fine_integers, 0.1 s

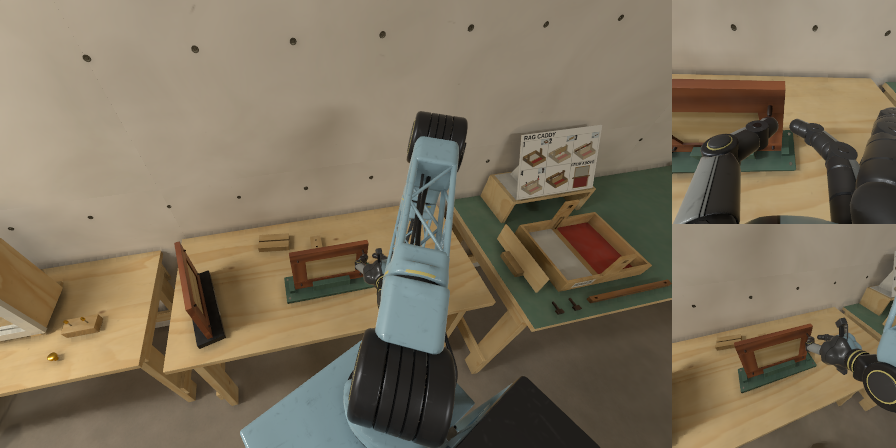R 491 -357 217, 79 -40 -47, -45 -89 0, 15, tips 0 -20 176, 30 122 159, 0 18 178, -30 123 158. Camera 4 157 1178, 54 -39 -74, -59 -81 0
49103,-35658,21699,24342,-5794,14700,1468,0,-2013,17579,3034,12217,15929,0,1785,17777,-3034,12328,15834

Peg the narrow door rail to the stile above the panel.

49357,-35846,21722,24341,-5794,14700,1444,0,-2084,17571,3034,12568,15631,0,1798,17773,-3034,12494,15674
